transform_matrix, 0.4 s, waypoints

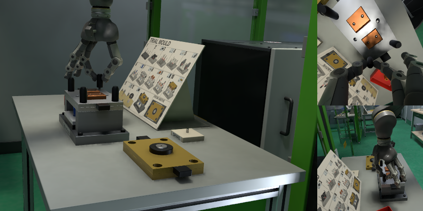R 558 -87 157, 0 0 -100, -65 76 0, 13, tips 0 -19 175, 30 95 176, 0 18 177, -30 95 176. Camera 41 -1190 340, 55 81 -22, 83 -55 5
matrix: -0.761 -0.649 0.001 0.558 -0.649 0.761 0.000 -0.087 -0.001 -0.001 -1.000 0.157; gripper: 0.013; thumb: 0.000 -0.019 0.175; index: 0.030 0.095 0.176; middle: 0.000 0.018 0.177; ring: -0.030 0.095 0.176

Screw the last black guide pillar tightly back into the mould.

matrix: -0.898 -0.440 0.001 0.558 -0.440 0.898 0.001 -0.087 -0.001 0.000 -1.000 0.150; gripper: 0.000; thumb: 0.000 -0.002 0.168; index: 0.030 0.094 0.176; middle: 0.000 -0.009 0.165
